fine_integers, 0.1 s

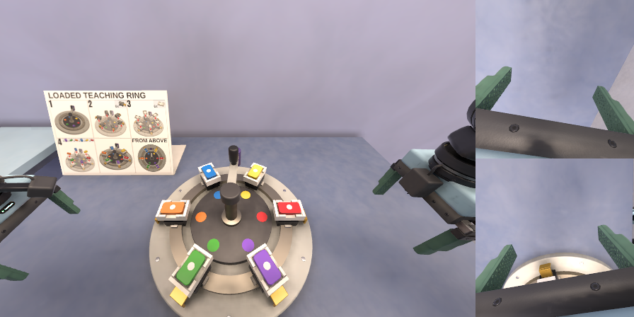R 373 -316 162, 0 0 -100, -100 5 0, 110. L 344 370 130, 0 0 -100, -100 0 0, 110. Base. Head 0 41. Camera 214 0 449, 75 0 -66, 0 -100 0
37332,-31565,16236,-21631,22719,3,11000,34379,36998,13001,22255,-22162,10,11000,0,0,0,8,7225

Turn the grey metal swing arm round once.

35440,-35361,14336,-21681,22762,-12,11000,34382,37008,12995,22261,-22165,-6,11000,-5,4,1,30,7224
